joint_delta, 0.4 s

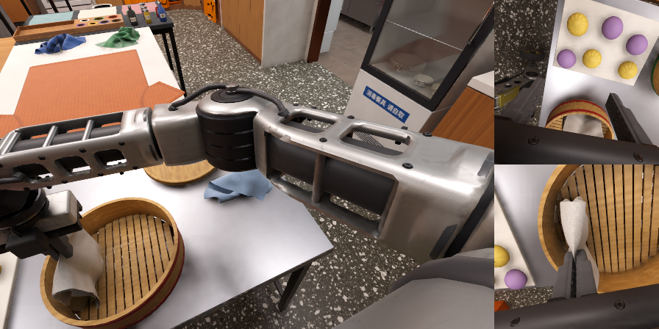R joints 77 -18 -89 62 -103 82 79, 387 192 921, 0 11 -99, 2 -99 -11, 3. L joints 88 94 -78 120 95 -98 -62, 313 411 1042, 0 0 -100, 100 2 0, 80. Torso joints 451. Base. Head -24 48. Camera 112 -32 1322, 61 -27 -74, -41 -91 0

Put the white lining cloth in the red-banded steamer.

R481597505618490464519497 B500500500
